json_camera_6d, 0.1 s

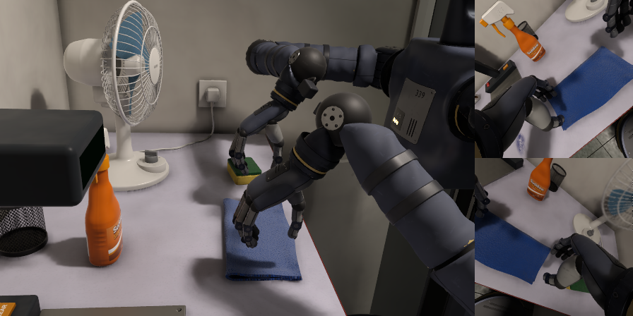R 46 18 842, 7 94 33, -100 8 -1, 45, tips 15 17 124, 21 77 125, 4 77 125, -13 77 122, -28 79 109. L 58 118 661, 9 89 44, 99 -3 -15, 46, tips 15 -17 124, 21 -77 125, 4 -78 125, -13 -78 122, -28 -79 109. Camera 434, 4 -92 -38
{"right": {"position": [0.046, 0.018, 0.842], "rotation": [0.035, 0.328, -0.944, -0.997, 0.077, -0.010], "gripper": 0.045, "thumb": [0.015, 0.017, 0.124], "index": [0.021, 0.077, 0.125], "middle": [0.004, 0.077, 0.125], "ring": [-0.013, 0.077, 0.122], "little": [-0.028, 0.079, 0.109]}, "left": {"position": [0.058, 0.118, 0.661], "rotation": [0.116, -0.453, 0.884, 0.989, -0.030, -0.145], "gripper": 0.046, "thumb": [0.015, -0.017, 0.124], "index": [0.021, -0.077, 0.125], "middle": [0.004, -0.078, 0.125], "ring": [-0.013, -0.078, 0.122], "little": [-0.028, -0.079, 0.109]}}

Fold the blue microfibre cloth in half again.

{"right": {"position": [0.031, -0.021, 0.857], "rotation": [0.043, 0.344, -0.938, -0.997, 0.076, -0.018], "gripper": 0.045, "thumb": [0.015, 0.017, 0.124], "index": [0.021, 0.077, 0.125], "middle": [0.004, 0.077, 0.125], "ring": [-0.013, 0.077, 0.122], "little": [-0.027, 0.079, 0.109]}, "left": {"position": [0.057, 0.096, 0.676], "rotation": [0.270, -0.425, 0.864, 0.958, 0.030, -0.284], "gripper": 0.046, "thumb": [0.015, -0.017, 0.124], "index": [0.021, -0.078, 0.125], "middle": [0.004, -0.078, 0.125], "ring": [-0.013, -0.078, 0.122], "little": [-0.028, -0.079, 0.109]}}
